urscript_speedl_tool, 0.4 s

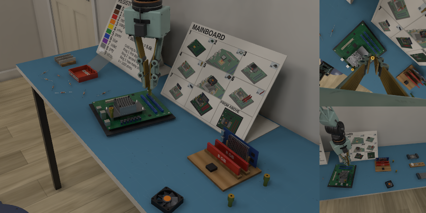R -35 489 989, 1 100 -1, 92 -2 -38, 14. Camera 632, 0 51 86, 100 0 0

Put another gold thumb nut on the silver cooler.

speedl(in_tool([0.045, -0.124, 0.021, 0.00, 0.01, -0.12]), a=5)
rq_move(241)
